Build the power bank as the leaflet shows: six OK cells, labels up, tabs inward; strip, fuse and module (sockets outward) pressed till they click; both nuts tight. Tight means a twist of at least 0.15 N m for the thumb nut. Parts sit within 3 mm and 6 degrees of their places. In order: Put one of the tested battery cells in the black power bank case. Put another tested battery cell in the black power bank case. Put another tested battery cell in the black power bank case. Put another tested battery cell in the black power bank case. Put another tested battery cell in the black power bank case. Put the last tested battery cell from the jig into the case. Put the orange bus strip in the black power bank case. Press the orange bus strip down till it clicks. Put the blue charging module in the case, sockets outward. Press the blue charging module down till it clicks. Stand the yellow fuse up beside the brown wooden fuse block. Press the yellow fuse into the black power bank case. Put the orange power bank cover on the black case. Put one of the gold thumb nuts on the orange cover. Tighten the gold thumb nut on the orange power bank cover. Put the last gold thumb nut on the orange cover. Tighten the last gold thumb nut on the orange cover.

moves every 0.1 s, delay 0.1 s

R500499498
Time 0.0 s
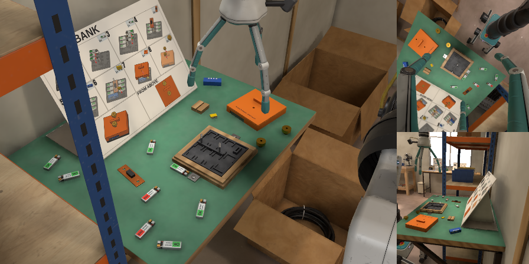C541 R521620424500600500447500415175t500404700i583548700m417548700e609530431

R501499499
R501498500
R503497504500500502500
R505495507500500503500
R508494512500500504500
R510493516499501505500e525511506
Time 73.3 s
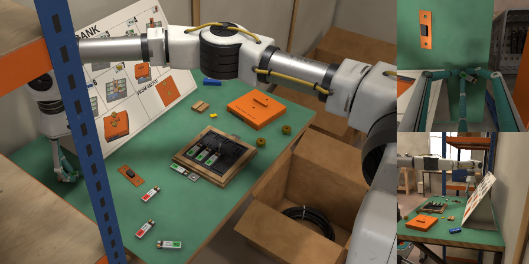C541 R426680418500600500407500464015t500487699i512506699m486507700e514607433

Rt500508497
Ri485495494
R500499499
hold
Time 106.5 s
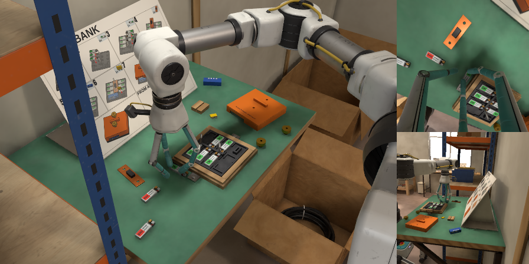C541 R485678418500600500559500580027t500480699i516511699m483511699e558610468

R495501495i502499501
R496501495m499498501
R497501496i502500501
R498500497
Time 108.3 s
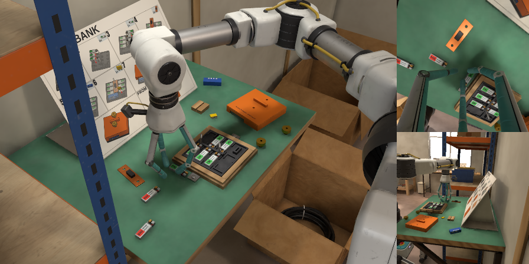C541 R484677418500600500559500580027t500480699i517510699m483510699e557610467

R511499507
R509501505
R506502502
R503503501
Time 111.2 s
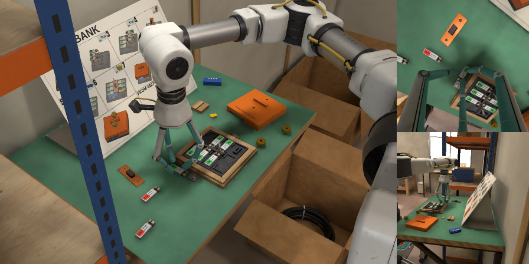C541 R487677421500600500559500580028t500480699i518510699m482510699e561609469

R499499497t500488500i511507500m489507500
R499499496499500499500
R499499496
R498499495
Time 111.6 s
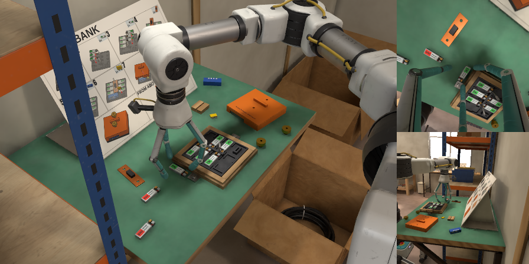C541 R487677420500600500559500580063t500462699i533519699m467519699e561609469

R498499494499501499500
R498498494
R498499494499501498500
R498499495
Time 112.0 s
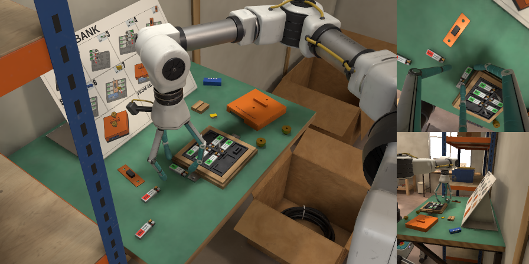C541 R486677419502600499560500580064t500462699i533519699m467519699e559609468

R498499495
hold
hold
hold
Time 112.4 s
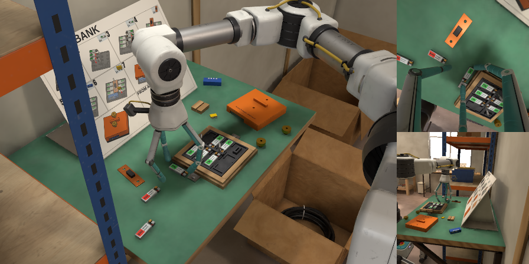C541 R486677418503600498560500580064t500462699i533519699m467519699e558609467

R500499498
R500500498
R501501498
R501502499
R501503499
R501503499
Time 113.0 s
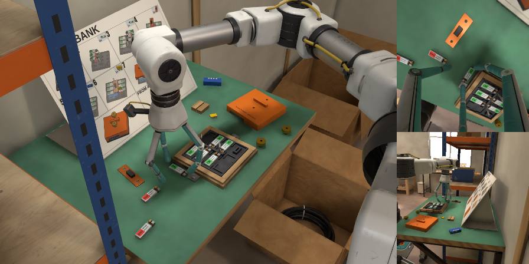C541 R486677417503600498560500580064t500462699i533519699m467519699e558609467

R500504499
R500504499
R500504499
R501503498
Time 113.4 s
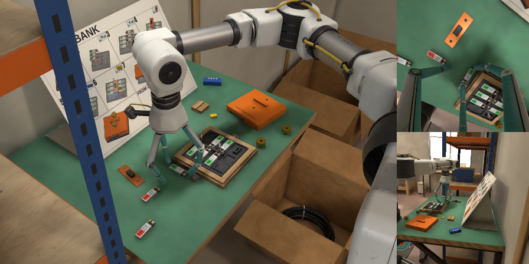C541 R486679418503600498560500580064t500462699i533519699m467519699e558610467

hold
hold
R500500499
hold
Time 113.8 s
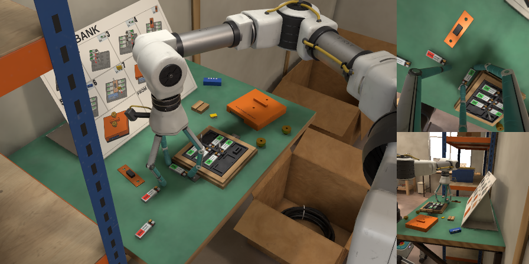C541 R486680417503600498560500580064t500462699i533519699m467519699e558611467

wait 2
Rt500502500i498499500m502499500
Rt500505500i496498500m504498500
R500500498
Rt500505500i496497500m504497500
Rt500504500i496497500m504497500
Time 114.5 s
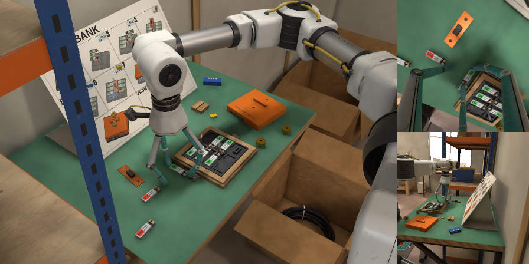C541 R486680418503600498560500580059t500465699i531518699m468519699e558611467

hold
Rt500502499i496498499
Rt500506498i491496497m509495498
Rt500506499i489495498m510494498
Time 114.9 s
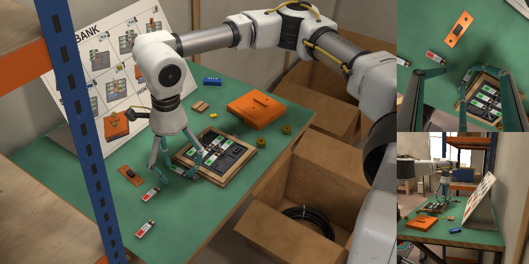C541 R486680417503600498560500580053t500470699i529515700m469518699e557611467

Rt500506499i489496498m512494498
Rt500501500i491498499m509496499
Rt500493502i499504501m504500501
Rm505501501
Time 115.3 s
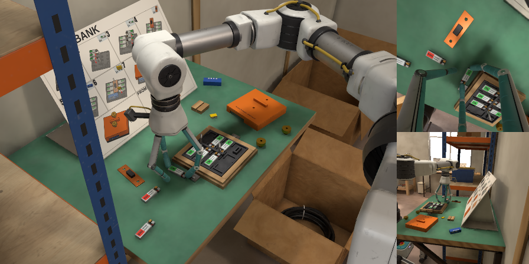C541 R486680417503600498560500580045t500477698i527512699m470515699e557611467

R500499499500500500500i498504500
R500500499m506500500
Ri496501500m506500500
Ri495500500m507500500
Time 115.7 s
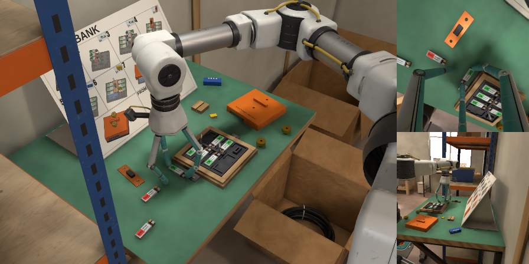C541 R486680417503600498560500580052t500470700i529517700m471515700e557611467

hold
Ri493499499m507500500
Rm508500499
Ri492499498
Ri492498498
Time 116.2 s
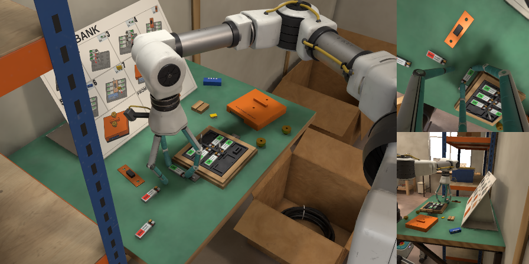C541 R486680417504600498560500580052t500470700i529517700m472515700e557611467

Ri492498498m508500499
Ri491498499m509500499
R499500499i491498499
R497501499i490497498m510500498
R495501500
R493501500i489497498
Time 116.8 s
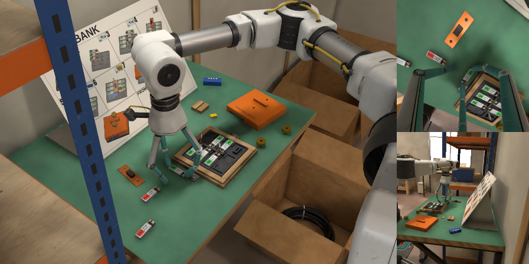C541 R485680417504600498560500580051t500469700i529516700m472516700e557611467

R491500500m511499498
R491500499
R490500499i489498498m512498498
R490500499
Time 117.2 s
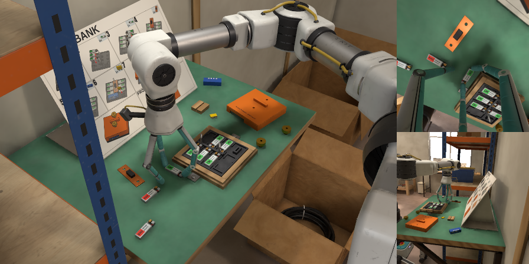C541 R483680418504600498560500580051t500469700i528515700m471517700e555611466

R490500500m513497498
R490500499i489498498
R491500499i488498498m514496498
R493500499
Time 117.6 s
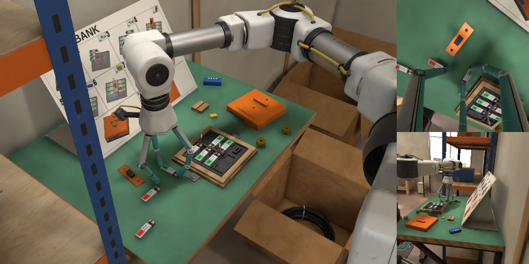C541 R480680418504600498560500580051t500469700i528515700m471517700e553611465

R495500500m515496498
Ri488498497m515495498
Ri487497497
Rm515496497
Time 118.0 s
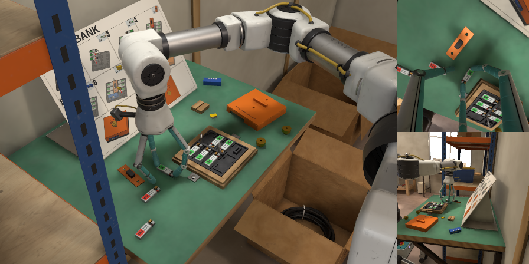C541 R478680418504600498560500580051t500469700i528515700m472516700e552611465

Ri487498497m516496497
hold
Rm516497497
Rt500498500i488499498m515498498
Rt500493500i493502498m509501498
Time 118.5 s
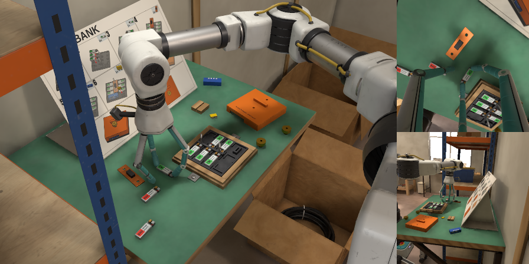C541 R478680418504600498560500580050t500469700i528515699m472515700e552611465

Rt500493500i494503498m508502498
Ri495503498m507502498
Ri495502499m506502499
Ri495501499m505502499
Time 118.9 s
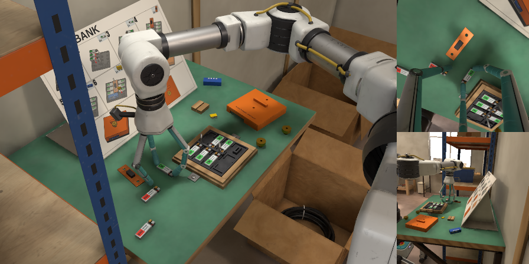C541 R478680418504600498560500580057t500462700i529519699m473517699e552611465

Ri496500499m504502499
Ri497500499m503502500
Rm502502500
Ri498499500m501502501
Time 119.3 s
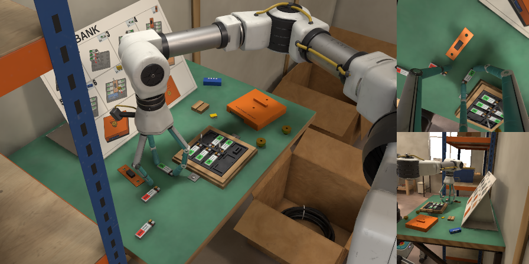C541 R478680418503600498560500580058t500462700i530520699m472518698e552611465

Rm500502500
Ri499499501m499501501
R501500499m499501501
R502499501500499501500i500499500m498501501
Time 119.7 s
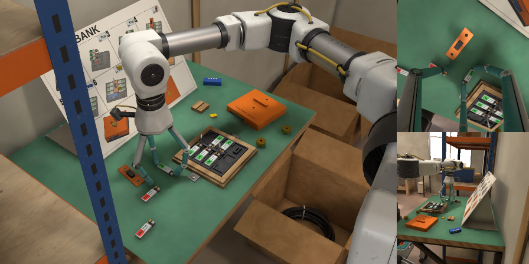C541 R478680418503600498560500580060t500462700i530520699m471519699e552611465

R503499502501498501500i500499500
R504498504501497502500i500499500m499500500
R505498505502497502500i501500500m499500500
R505499506501497502500i502500500m498500500
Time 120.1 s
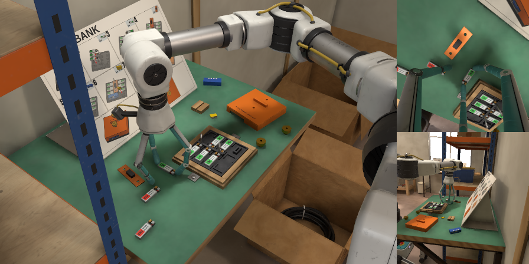C541 R479680419503600498559500581061t500462700i531518699m469520700e553611465

R505499505501497502500
R504499504m499499500
R503499503501498501500
R502499501
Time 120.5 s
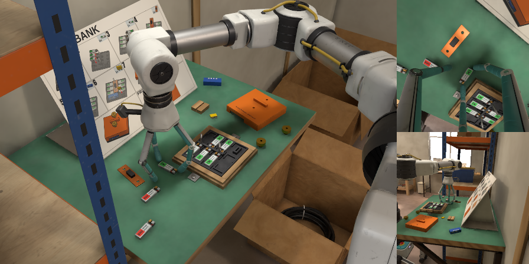C541 R480680421500600499556500583063t500462700i532518699m467519700e556610467

hold
hold
Rt500502500i499499500m502499500
R501500500t500505500i496498500m505498500
Rt500505500m505497500
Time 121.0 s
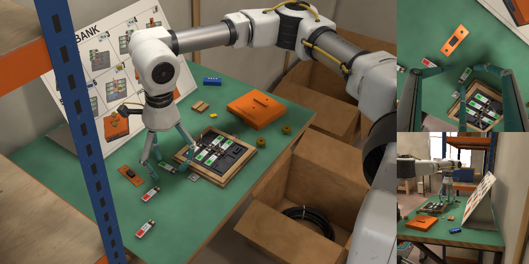C541 R480680422500600500555500583061t500463700i532518699m468518700e557610467

R502500501t500505500i496498500m505497500
R502500501t500504499i495498499m505497499
Rt500508498i490494498m510494497
R501500500t500501500i499500500m499500500
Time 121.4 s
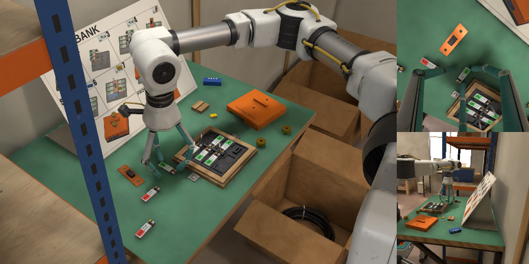C541 R481680423500600500555500583046t500470699i526515699m475514699e557611467

Rt500498501m497502501
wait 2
Rm499501500
hold
Rt500503500i499499500m502499500
Rt500505500i497497500m504498500
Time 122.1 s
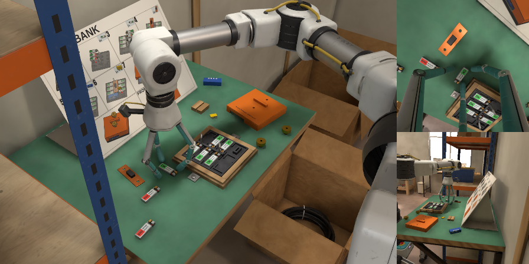C541 R481680423500600500555500583047t500470700i526515699m474515699e558611467

Rt500505500
Rt500505500i496498500m504498500
Rt500505500i496498500m504498500
Rt500505500m504498500
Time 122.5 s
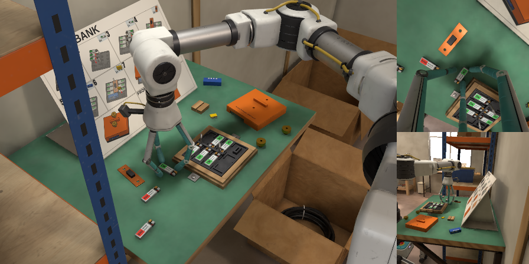C541 R481680423500600500555500583036t500477700i522512699m479512699e558611467

Rt500505500i497498500m503498500
Rt500505500i497498500m503498500
Rt500505500i497498500m503498500
Rt500505500i497498501m503498501
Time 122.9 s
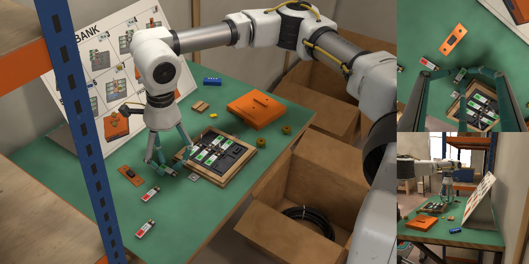C541 R481680423500600500555500583026t500482700i518510699m483510699e558611467

Rt500501499i501500500m504498500
Rt500504499i497498499m503498499
Rt500508497i491495496m508495496
Rt500512496i486492495m512492495
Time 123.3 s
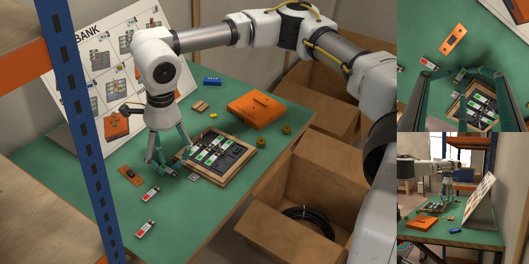C541 R481680423500600500555500583023t500484700i517510699m485509699e558611467

Rt500512496i488491495
Ri491489496m506494498
Rm503494498
Ri493488496m503493498
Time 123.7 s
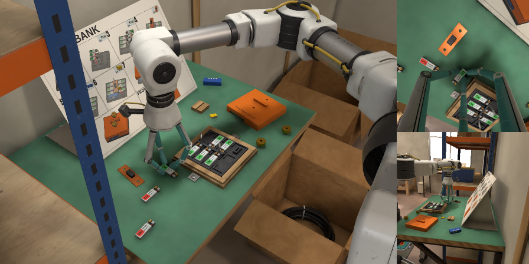C541 R481681423500600500555500583017t500484699i513510698m491508697e558611467

hold
hold
Rt500506498i496494498m501497499
Rt500501500i500501500m500501500
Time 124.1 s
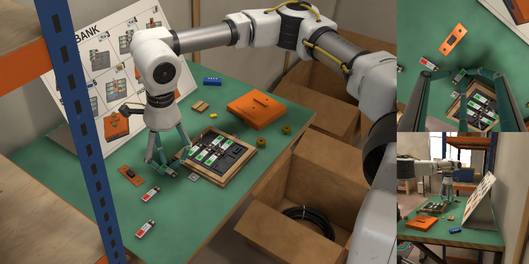C541 R481681423500600500555500583017t500484699i513510698m491508697e558611467

Rt500499500i501501500m499501500
Rt500499500i501501500m498501500
Rt500498500i502500500m498500500
Rt500497500i502501500m497501500
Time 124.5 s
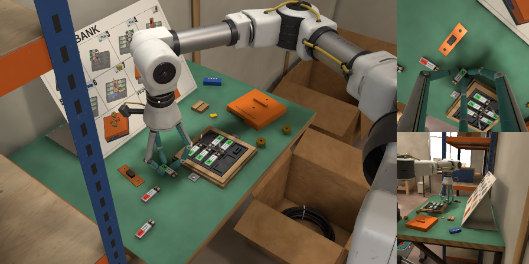C541 R481680423500600500555500583021t500482699i515512698m490509698e558611467

Rt500494500i505501500m494502501
Ri505501501m493502501
Ri503499501m494501501
Ri501499501m496501501
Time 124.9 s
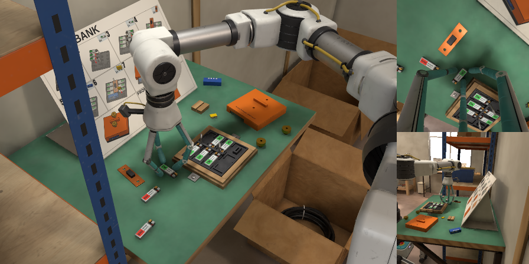C541 R481681423500600500555500583033t500477699i520513699m482511698e558611467

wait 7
R501499498500501500500i501499500
R501499498500503500500
R502499497500504500500
R503499497500506500500i500499500
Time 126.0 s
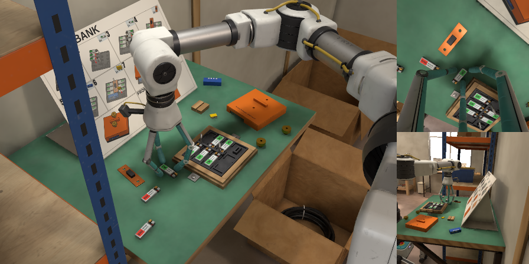C541 R481680423500600500556500583035t500476699i521512699m480512699e558611467

R504498496500508500500
R504498496500508500500
R504498496500508500500
R503499497500507500500i499501500
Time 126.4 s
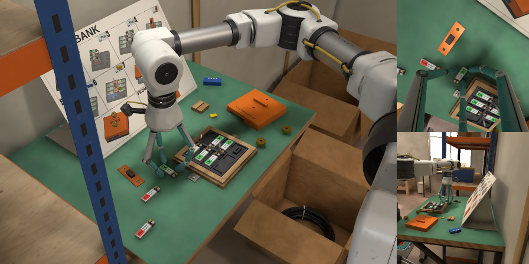C541 R482680422500600500562500578035t500476699i521511699m480512699e558611468

R503499497
R502499498500503500500
hold
hold
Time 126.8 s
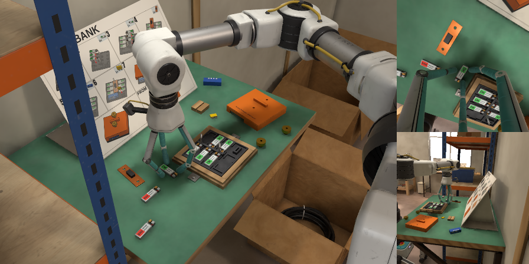C541 R483680421500600500567500574035t500476699i521512699m480512699e558611468

hold
Rt500502500i498498500m502499500
Rt500504500i496497500m504498500
Rt500504500m504498500
Rt500504500i496498500m504498500
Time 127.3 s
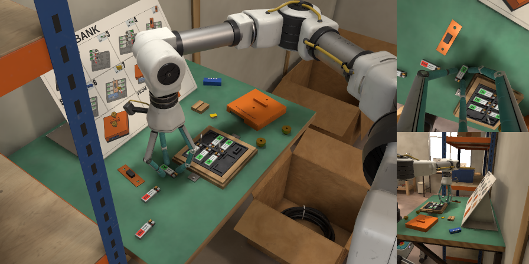C541 R483680421500600500567500574028t500479699i518510699m482510699e559611468

Rt500504500i496498500m504498500
Rt500505500i496498500m504497500
Rt500499500i500499500m504497500
Rm504497500
